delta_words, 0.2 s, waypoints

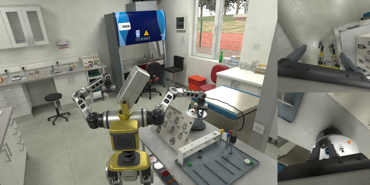R 501 841 1360, 0 100 0, -96 0 26, 25. L -295 630 1386, 0 100 0, 100 0 -1, 110. Base. Camera 1004, -3 39 92, 100 7 0

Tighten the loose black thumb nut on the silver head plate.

R left 1 up 1 cw 29 close 2 L right 0 B500500500
